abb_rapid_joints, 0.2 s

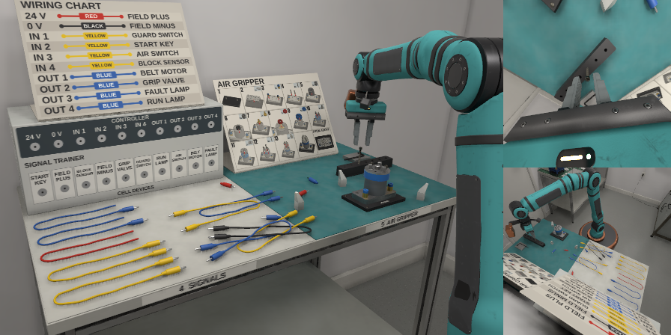R joints 5 13 88 0 79 9, 785 -62 106, 0 0 -100, 24 97 0, 24. Base. Camera -397 497 485, 92 -17 -35, -17 -98 2
MoveAbsJ [4.9,12.9,87.7,0.1,79.4,9.0], vmax, fine, tool0;
g_MoveTo 23.6;
Set_base [0.0,0.0,0.0];

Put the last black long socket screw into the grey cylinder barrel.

MoveAbsJ [4.9,13.0,88.9,0.1,78.1,9.0], vmax, fine, tool0;
Set_base [0.0,-0.1,0.0];
